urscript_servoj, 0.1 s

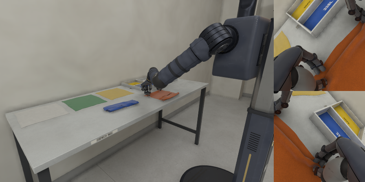R joints 80 18 -120 58 78 -23 31, 685 -93 814, 0 0 -100, 90 44 0, 1, tips 16 40 123, 23 56 125, 6 56 124, -10 41 63, -21 40 57. L joints 46 15 -52 69 25 -64 35, 650 82 816, -7 0 -100, -99 14 7, 14, tips 15 -32 124, 24 -61 125, 6 -62 125, -10 -41 64, -22 -39 58. Torso joints 735. Base. Camera -277 908 1211, 76 -58 -29, -61 -80 0
servoj([1.3999, 0.3061, -2.0857, 1.0100, 1.3698, -0.3961, 0.5408]) # right
rq_move(253) # right
set_thumb([0.016, 0.040, 0.123]) # right
set_index([0.023, 0.056, 0.125]) # right
set_middle([0.006, 0.056, 0.124]) # right
set_ring([-0.010, 0.041, 0.063]) # right
set_little([-0.021, 0.040, 0.057]) # right
servoj([0.8081, 0.2548, -0.9160, 1.1956, 0.4394, -1.1171, 0.6042]) # left
rq_move(218) # left
set_thumb([0.015, -0.032, 0.124]) # left
set_index([0.024, -0.061, 0.125]) # left
set_middle([0.006, -0.062, 0.125]) # left
set_ring([-0.010, -0.041, 0.064]) # left
set_little([-0.022, -0.039, 0.058]) # left
set_torso([0.735])
set_base([0.000, 0.000, 0.0000])

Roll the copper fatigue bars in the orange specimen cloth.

servoj([1.3960, 0.3030, -2.0858, 1.0021, 1.3770, -0.3986, 0.5307]) # right
rq_move(255) # right
set_thumb([0.016, 0.051, 0.118]) # right
set_index([0.022, 0.050, 0.123]) # right
set_middle([0.006, 0.050, 0.122]) # right
set_ring([-0.010, 0.041, 0.060]) # right
set_little([-0.021, 0.040, 0.055]) # right
servoj([0.8432, 0.2299, -0.9123, 1.1377, 0.4992, -1.1814, 0.5575]) # left
rq_move(169) # left
set_thumb([0.015, -0.023, 0.124]) # left
set_index([0.024, -0.071, 0.125]) # left
set_middle([0.006, -0.070, 0.125]) # left
set_ring([-0.010, -0.041, 0.065]) # left
set_little([-0.022, -0.039, 0.059]) # left
set_base([0.000, 0.000, 0.0001])
